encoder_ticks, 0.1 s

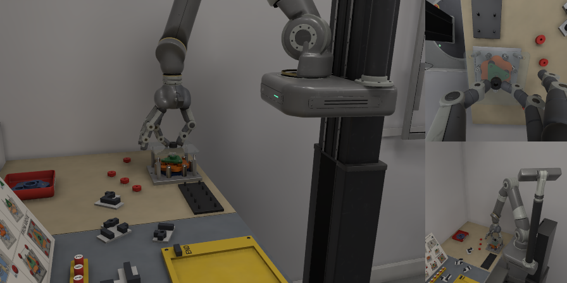R joints 31 30 9 132 -19 22 -23, 416 -147 118, 0 0 -100, 99 12 0, 19, tips 0 -23 175, 30 94 176, 0 20 178, -30 94 176. Torso joints 872. Base. Camera 500 1081 467, -16 -95 -28, -99 16 2
2397,2387,2148,3553,1834,2294,1788,19,0,-23,175,30,94,176,0,20,178,-30,94,176,872,0,0,2048

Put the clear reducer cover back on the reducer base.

2391,2398,2141,3551,1838,2283,1803,4,0,-5,168,30,95,176,0,-7,166,-30,94,176,872,0,0,2048
